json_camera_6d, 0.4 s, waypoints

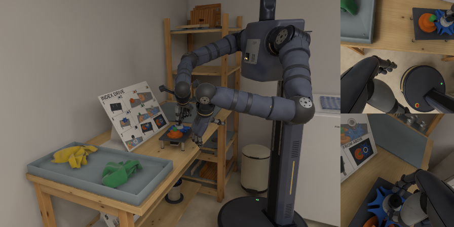R 43 37 1279, -17 92 37, 34 -29 89, 35, tips 14 22 124, 24 72 125, 7 72 125, -10 40 66, -21 39 60. L 161 73 1010, 63 45 63, 74 -60 -32, 96, tips 15 12 123, 21 -106 124, 4 -106 125, -13 -107 122, -28 -104 102. Base. Camera 1375, -5 -95 -30
{"right": {"position": [0.043, 0.037, 1.279], "rotation": [-0.924, -0.276, 0.265, 0.343, -0.293, 0.892], "gripper": 0.035, "thumb": [0.014, 0.022, 0.124], "index": [0.024, 0.072, 0.125], "middle": [0.007, 0.072, 0.125], "ring": [-0.010, 0.040, 0.066], "little": [-0.021, 0.039, 0.060]}, "left": {"position": [0.161, 0.073, 1.010], "rotation": [-0.237, -0.668, 0.706, 0.738, -0.596, -0.316], "gripper": 0.096, "thumb": [0.015, 0.012, 0.123], "index": [0.021, -0.106, 0.124], "middle": [0.004, -0.106, 0.125], "ring": [-0.013, -0.107, 0.122], "little": [-0.028, -0.104, 0.102]}, "base": [0.000, 0.000, 0.000]}

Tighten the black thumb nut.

{"right": {"position": [0.042, 0.037, 1.280], "rotation": [-0.881, -0.050, -0.471, -0.446, -0.245, 0.861], "gripper": 0.035, "thumb": [0.014, 0.022, 0.124], "index": [0.024, 0.072, 0.125], "middle": [0.007, 0.072, 0.125], "ring": [-0.010, 0.040, 0.066], "little": [-0.021, 0.039, 0.060]}, "left": {"position": [0.161, 0.073, 1.010], "rotation": [-0.237, -0.667, 0.706, 0.738, -0.597, -0.316], "gripper": 0.096, "thumb": [0.015, 0.012, 0.123], "index": [0.021, -0.106, 0.124], "middle": [0.004, -0.106, 0.125], "ring": [-0.013, -0.107, 0.122], "little": [-0.028, -0.104, 0.102]}, "base": [0.000, 0.000, 0.000]}
